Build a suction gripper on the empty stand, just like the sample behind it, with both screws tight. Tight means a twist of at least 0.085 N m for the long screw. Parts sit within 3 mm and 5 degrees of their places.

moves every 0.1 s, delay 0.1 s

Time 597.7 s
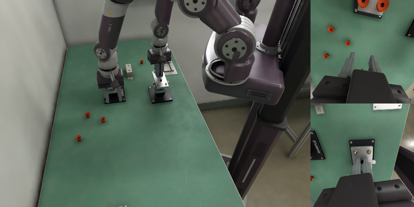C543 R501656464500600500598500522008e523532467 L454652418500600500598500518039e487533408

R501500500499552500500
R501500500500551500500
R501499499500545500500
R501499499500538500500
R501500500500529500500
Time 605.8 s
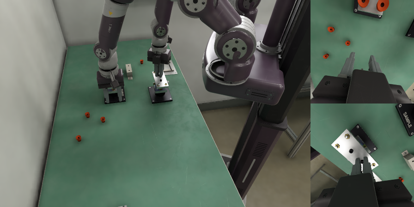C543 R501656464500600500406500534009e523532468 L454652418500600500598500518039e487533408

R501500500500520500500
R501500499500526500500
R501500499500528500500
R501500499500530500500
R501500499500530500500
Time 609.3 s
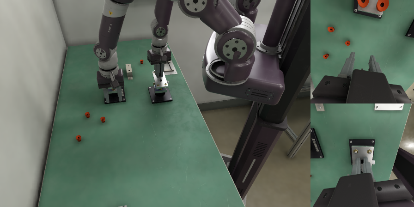C543 R501656464501600500594499535009e523533467 L454652418500600500598500518039e487533408

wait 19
R501500500500500501500
hold
hold
R500500500500503500500
R500500500500514500500
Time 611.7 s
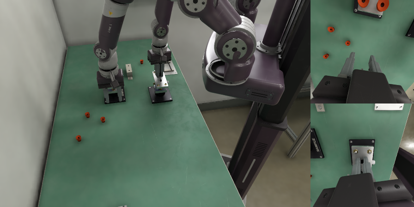C543 R501656464500600500594500534009e523532467 L454652418500600500598500518039e487534408

R500500500500525500500
R500500500500531501500
R500500500500532501495
R500499499500532501500
R500499500500529500500
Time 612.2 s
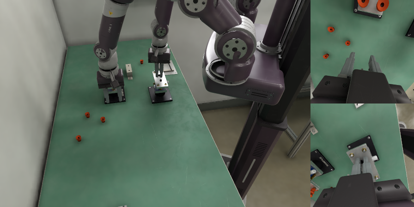C543 R501656464500600500599500487009e523533467 L454652418500600500598500518039e487533408

R500499500500517500500
hold
hold
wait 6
R501500500
R501501500
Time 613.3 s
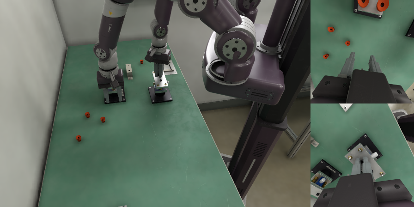C543 R501656464501600500594500467008e523533467 L454652418500600500598500518039e487533408

R501502500
R501503500
R501504500 L500499500
R501505500
R501507500
hold
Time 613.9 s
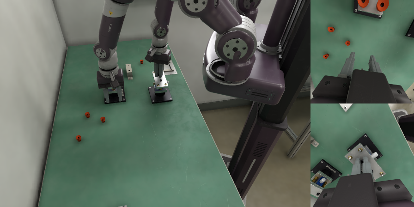C543 R501656464500600500594500467008e523533467 L454652418500600500598500518039e486534408

R501508500
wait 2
R501506500
R502504500
R501502500
R501500500
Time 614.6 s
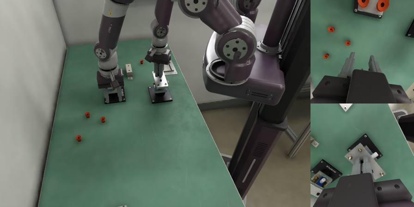C543 R501656464500600501594500466008e523533467 L454652418500600500598500518039e486534408

R501499500499501500500
hold
R501499500500502501500
hold
R501499500500501500500
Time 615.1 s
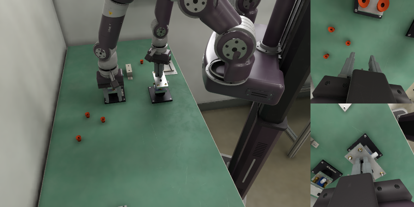C543 R501656464500600500594500465008e523533467 L454652418500600500598500518039e487533408

hold
hold
hold
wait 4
R501500500500500500514
R501499500500500500509
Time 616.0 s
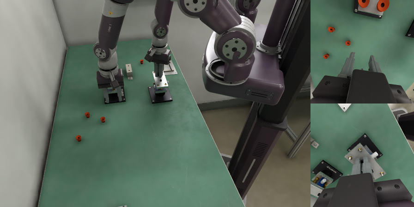C543 R501656464500600500593500464008e523533467 L454652418500600500598500518039e487533408

hold
hold
hold
R501496501500498500500
R501493501500494500500
R501492501500489500500
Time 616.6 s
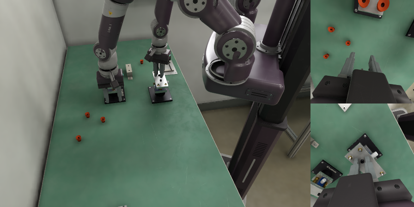C543 R501656464500600500594500465017e523532468 L454652418500600500598500518039e487533408

R502492500500484500500
R503495495500482500500
R503498489500481500500
R503499484500481500500
R503499481500481500500
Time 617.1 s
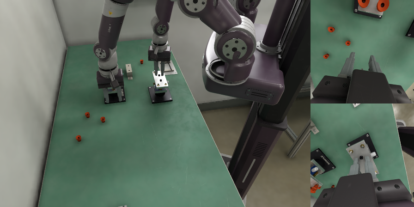C543 R501653461500600500600500493017e525530466 L454652418500600500598500518039e487533408

R504499483500482500500
R504499488499481500500
R503499493499478500500
R502500498500475500500
R502500500500469500500
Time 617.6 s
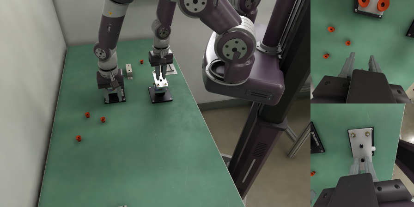C543 R502653454500600500595500530017e526530461 L454652417500600500598500518039e487533408

R501499500500462500500
R501499500500455500500
R501499500500450500500
R502500501499447500500
R502500501499447500500
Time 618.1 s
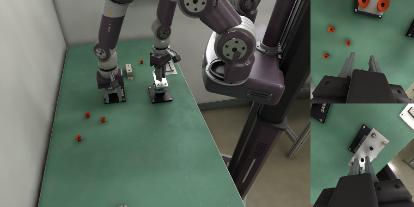C543 R502653454500600500550500586017e526530461 L454652418500600500598500518039e487533408

R501499501500447500500
R501499500500447500500
R501499500500447500500
R501499500500447500500
R501499500500448501500
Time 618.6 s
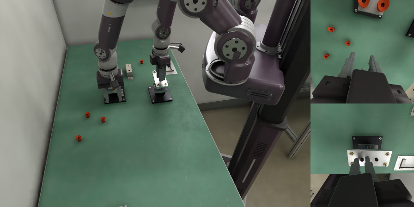C543 R503653454501600500456501590017e526530461 L454652418500600500598500518039e487533408

R501500501500448501500
R501500501500447500500
R501499500500447500500
R501499500500447500500
R501499500500447500500
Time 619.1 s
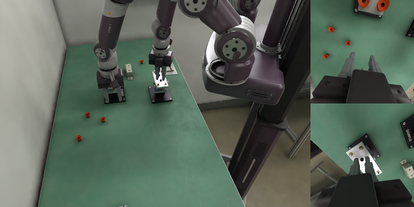C543 R503653454500600500401500514017e526530461 L454652418500600500598500518039e487533408

R502499501500448501500e497499499 Le501501500
R502499501500448501500
R501500500500449500500
R501500500500451500500
R501499500500457500500
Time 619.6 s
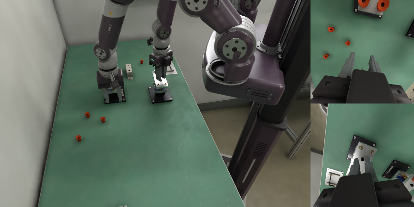C543 R503653454500600500432500426017e526530461 L454652418500600500598500518039e487534408

R501499501500464500500
R501502500500473501500
R502504500500480501500
R502505501500487500500
R501504501500492500500
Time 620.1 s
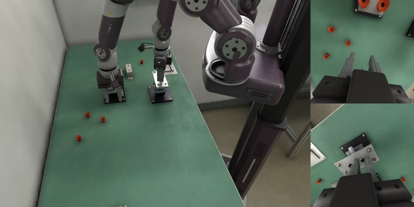C543 R503654454500600500487500401017e525531460 L454652418500600500598500518039e487534408

R501503501500495500500
R501502500
hold
hold
hold
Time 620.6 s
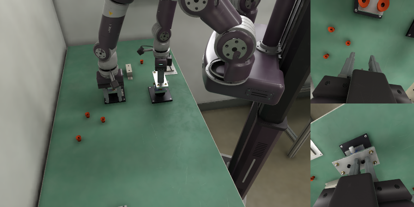C543 R503656454500600500496500400017e524532460 L454652418500600500598500518039e487534408

hold
R501499500500500500483
hold
hold
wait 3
R501499500499511500500
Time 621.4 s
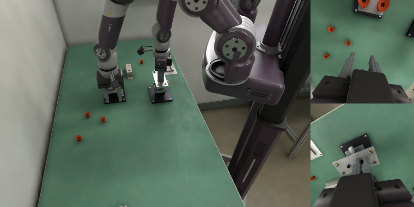C543 R503656454500600501496501400009e524532460 L454652418500600500598500518039e487534408

R501499500499523500500
R500499500500533501500
R500499500500540501500
R501499500500546500500
R501500500500550500500
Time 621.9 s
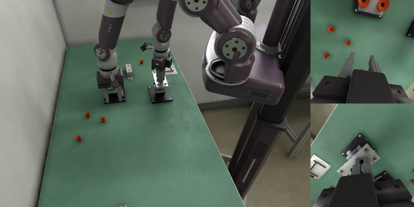C543 R503656454500600500452500412009e524532460 L454652418500600500598500518039e487534408

R501499500500552500500
R501499501500553500500
R501499500500553500500
R501499500500553500500
R501499500500552500500
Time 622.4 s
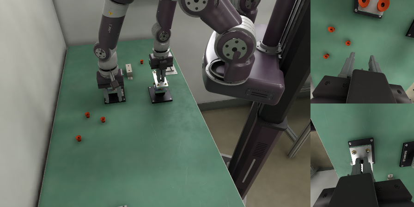C543 R503656453500600500401500489009e524532460 L454652418500600500598500518039e487534408

R501499500500553500500
R501499500500553500500
R501499500500553500500
R501499500500553500500
R501499500500553501500
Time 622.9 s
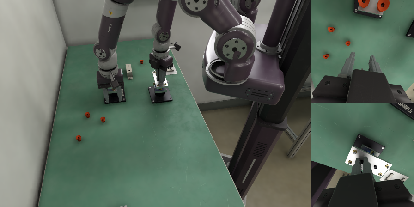C543 R503656453501600500435500576009e524532460 L454652418500600500598500518039e487534408

R501499500500553501500
R501499500500552500500
R501499500500553500500
R501499501500553500500
R501499501500553500500
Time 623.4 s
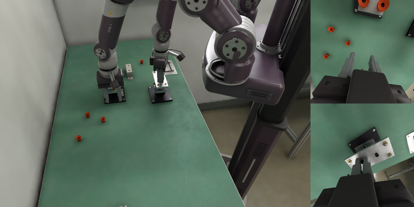C543 R503656453500600500527500596009e525532460 L454652418500600500598500518039e487534408

R501499501500553501500
R501499501500552501500
R501499501500552500500
R501499501500553500500
R501499501500553500500
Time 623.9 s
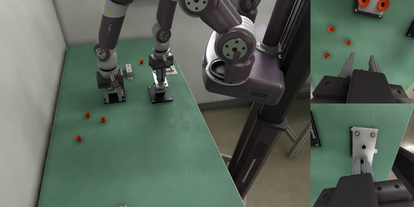C543 R503656454500600500595500531009e525532460 L454652417500600500598500518039e487534408

R501499500500552501500
R501499500500551501500
R501499500500545500500
R501499500500538500500
R501499500500530500500
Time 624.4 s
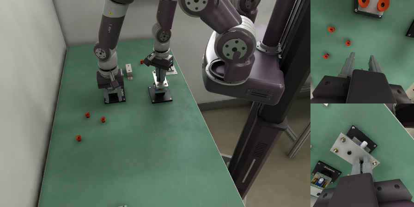C543 R503656453500600500582500442009e525532460 L454652418500600500598500518039e487534408

R501499500500522500500
R501499500500512500500
hold
hold
R501499500500500500514
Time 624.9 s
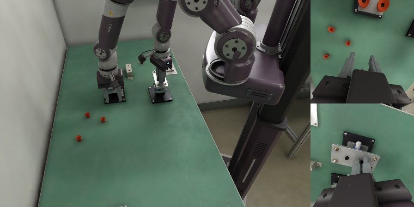C543 R503656453500600500558500418009e525532460 L454652418500600500598500518039e487534408

R501499500500500500508
hold
hold
R501499501500498500500
R501499501500489500500
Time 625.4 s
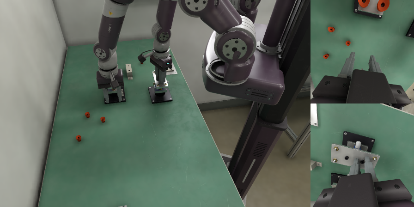C543 R503656453500600500558500418017e525532460 L454652418500600500598500518039e487534408

R501499501500479500500
R501499501500468500500
R501499501500460500500
R501499500500454500500
R502499500499450500500
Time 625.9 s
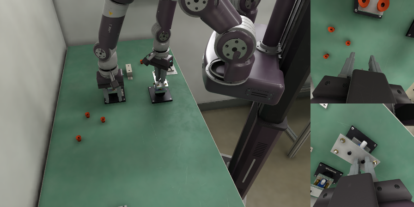C543 R502656454500600500588500452017e525532460 L454652418500600500598500518039e487534408

R502499500499447500500
R501500500500447500500
R501500500500447501500
R501499500500447500500
R501499500500448500500
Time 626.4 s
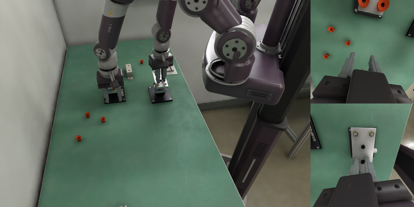C543 R503656453500600500590500544017e525532460 L454652418500600500598500518039e487534408

R501499500500447500500
R501499501500447500500
R501499501500447500500
R501499500500447500500
R501499500500447500500
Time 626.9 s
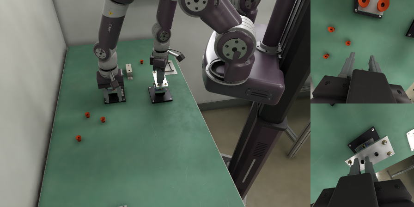C543 R503656453500600500514500599017e525532460 L454652418500600500598500518039e487534408

R501499500500447500500
R502500501500447500500
R502500501500447500500
R502499501500447500500
R501499501500447500500
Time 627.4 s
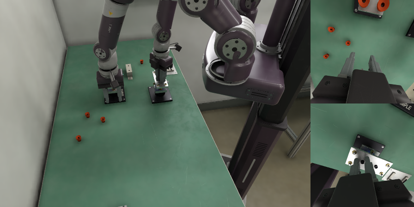C543 R503656453500600500425500566017e525533460 L454652418500600500598500518039e487534408

R502500501500447500500
R502500500500447500500
R501499500500447500500
R501499501500447501500
R501499501500448501500
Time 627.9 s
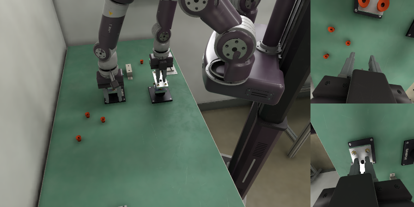C543 R503656453501600500403501475017e525533460 L454652418500600500598500518039e487534408

R501499500500448500500
R501499500500449500500
R501500501500455500500
R501500501500462500500
R501499500500470500500
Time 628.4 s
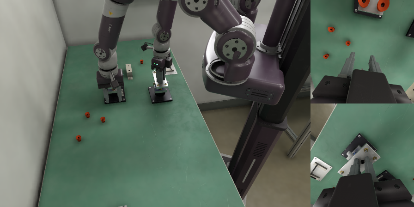C543 R503656454500600500462500407017e525533460 L454652418500600500598500518039e487534408

R501499500500478500500
R501499500500488500500
hold
hold
R501499501499501501483
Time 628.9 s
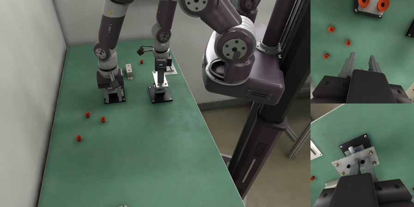C543 R503656453500600501496501400017e525533460 L454652418500600500598500518039e487534408

hold
R501499501500500500500
hold
hold
hold
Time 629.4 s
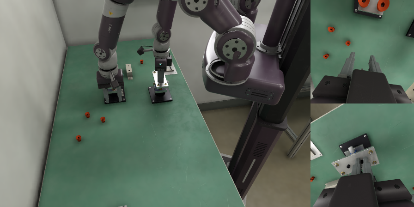C543 R503656454500600500495500400008e525533460 L454652417500600500598500518039e487534408

R501499500500511500500
R501499501500523500500
R501499500500533500500
R501499500500539500500
R501499500500546500500
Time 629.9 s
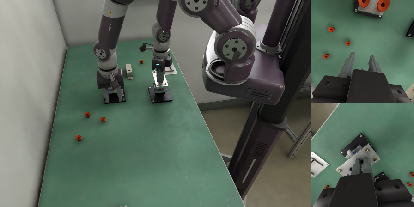C543 R503656454500600500459500409008e525533460 L454652418500600500598500518039e487534408

R501499500500551500500
R501499500500552500500
R501499500500553500500
R501499500500553500500
R501500500500553500500
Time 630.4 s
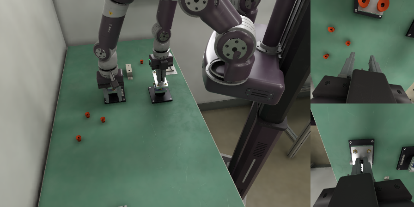C543 R503656454500600500402500479008e525533460 L454652418500600500598500518039e487534408

R501500500500553500500
R501500500500553500500
R501500500500553500500
R501500500500553500500
R501500500500553500500
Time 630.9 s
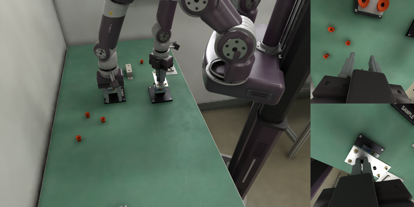C543 R503656453500600500428500569008e525533460 L454652418500600500598500518039e487534408

R501500500500553500500
R501500500500553500500
R501499500500553500500
R501499500500553500500
R500499500500553500500
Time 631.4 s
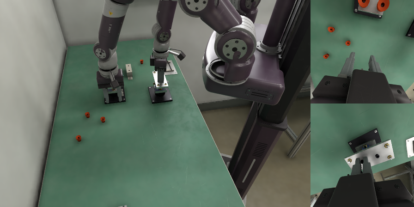C543 R503656453500600500518500598008e525533460 L454652418500600500598500518039e487534408

R500499500500552500500
R501500501500552501500
R501500501500553501500
R501500501500553500500
R501499501500553500500 L501499501
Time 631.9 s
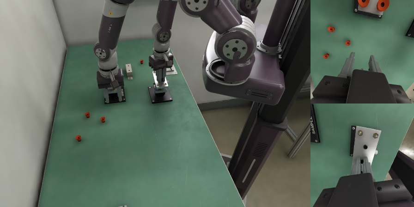C543 R503656453500600500592500540008e525533460 L454652417500600500598500518039e487534408

R501499501500552500500
R501499501500552500500
R501499501500551501500
R501499500501545501500
R501499500501538500500
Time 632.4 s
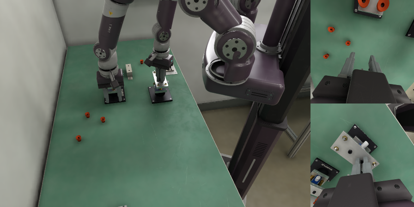C543 R503656453500600500586500448008e525533460 L454652418500600500598500518039e487534408

R501499500500530500500
R501499501500522500500
R501499501500512500500
hold
hold
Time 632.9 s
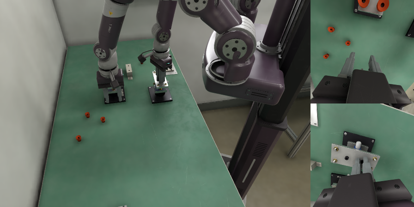C543 R503656453500600500558500418008e525533460 L454652418500600500598500518039e487534408

hold
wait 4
R502499501500500500514
R502499501500500500508
hold
hold
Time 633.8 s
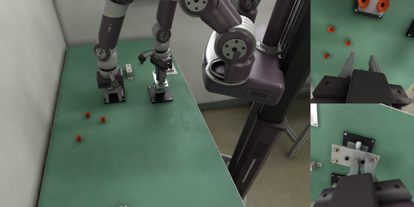C543 R503656454500600500558500418016e525533460 L454652418500600500598500518039e487534408

R501499500500494501500
R501499500500484501500
R501499500500473500500
R501499501500464500500
R501499501500457500500
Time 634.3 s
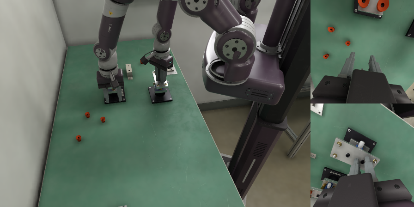C543 R503656454500600500579500438016e525532460 L454652418500600500598500518039e487534408

R501499500500451500500
R501500500500448500500
R501500500500447500500
R501499501500447500500
R501499501500447500500
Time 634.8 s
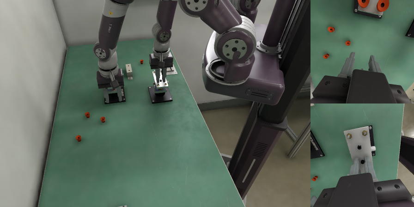C543 R503656454500600500597500526016e525533460 L454652418500600500598500518039e487534408

R502499500500447500500
R502499500500448500500
R501499500500448500500
R501499500500447500500
R501499501500447500500
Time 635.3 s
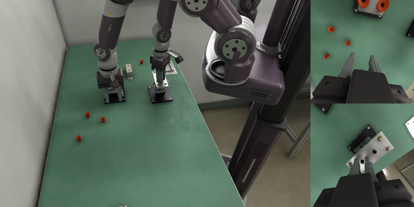C543 R503656453500600500532500595016e525532460 L454652418500600500598500518039e487534408

R502500501500447500500
R502500501500447500500e496500499 Le501501500
R501499501500447500500
R500499501500447500500
R501499500500447500500
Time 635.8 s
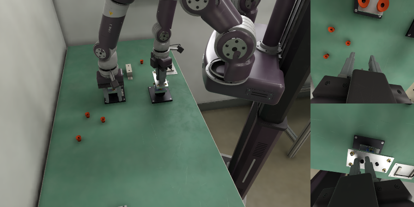C543 R503656454500600500439500580016e524532460 L454652418500600500598500518039e487534408

R501499500500447500500
R501499501500447501500
R501499501500447501500
R501499500500447500500
R501499500500447500500
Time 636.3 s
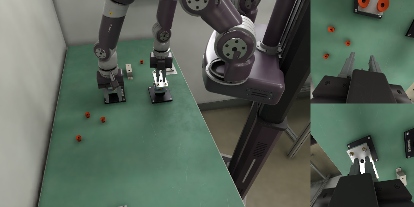C543 R503656454500600500400500493016e524532460 L454652418500600500598500518039e487534408

R502499500500448500500
R502499501500452501500
R501500501500458501500
R500500500500466500500
R500499500500474500500
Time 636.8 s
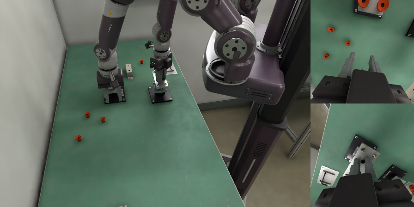C543 R503656454500600500441500420016e525532460 L454652418500600500598500518039e487534408

R501499500500484500500
R502499501500493500500
hold
R501499500
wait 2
R501499501500500500483
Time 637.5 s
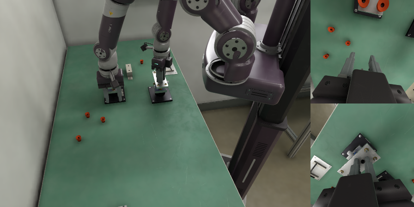C543 R503656454500600500458500409016e525532460 L454652418500600500598500518039e487534408

R501499500
hold
hold
hold
hold
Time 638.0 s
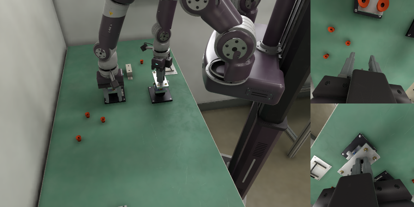C543 R503656454501600500458501409008e525532460 L454652418500600500598500518039e487534408

R501499500500510501500
R501499500500521501500
R501499500500530500500
R501499500500536500500
R501499500500541500500
